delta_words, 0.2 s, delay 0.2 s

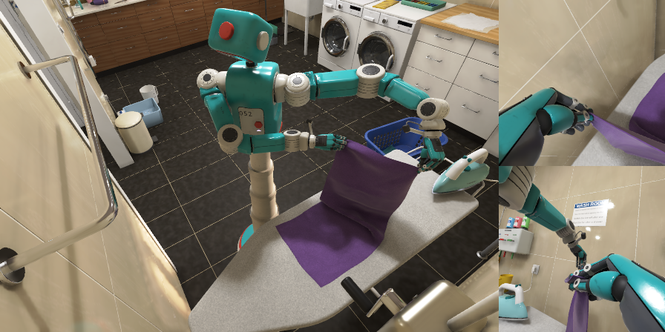R 253 586 651, 91 38 16, 39 -65 -65, 0, tips 9 27 83, 17 34 83, 2 32 85, -8 28 81, -17 30 72. L 426 582 509, -29 95 -9, -30 0 95, 0, tips 10 -30 82, 14 -36 84, 2 -29 83, -8 -29 81, -18 -30 72. Camera 1771, -6 72 69, 100 9 0

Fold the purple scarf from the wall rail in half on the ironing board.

R up 37 near 1t502515495i496491496m501494497r500501500l500500500 L up 38 open 1t501487495i499509497m501503498r500499500l500500500
